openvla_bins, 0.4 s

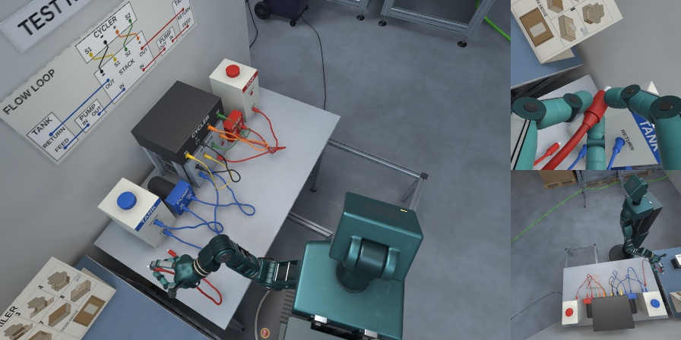R -310 314 978, -92 6 39, -1 -99 14, 14, tips 0 -12 151, 16 9 151, -13 8 151. Base. Camera 2055, -6 -50 -86

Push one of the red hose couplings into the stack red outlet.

141 96 64 121 102 128 1 128 127 128 130 129 129 126 129 128 128 128 128
